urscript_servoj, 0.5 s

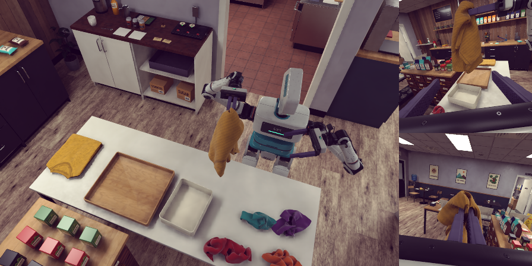R joints 153 51 -86 92 81 -69 40, 489 -243 760, 99 17 -3, 17 -99 0, 9. L joints 92 46 -31 106 108 -68 6, 424 69 584, 38 -90 -20, -92 -39 0, 128. Torso joints 333. Base. Camera 1392 -44 1721, -59 -23 -77, -36 93 -1
servoj([2.6641, 0.8827, -1.4952, 1.5996, 1.4102, -1.2027, 0.6969]) # right
rq_move(237) # right
servoj([1.6092, 0.7958, -0.5458, 1.8578, 1.8864, -1.1803, 0.1111]) # left
rq_move(0) # left
set_torso([0.333])
set_base([0.000, 0.000, 0.0000])

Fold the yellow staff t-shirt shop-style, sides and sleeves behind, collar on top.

servoj([2.6632, 0.8848, -1.4944, 1.6022, 1.4092, -1.1991, 0.6968]) # right
rq_move(246) # right
servoj([1.4478, 0.6678, -0.6506, 1.8776, 1.7864, -0.9633, -0.0073]) # left
rq_move(73) # left
set_base([0.000, 0.000, -0.0003])
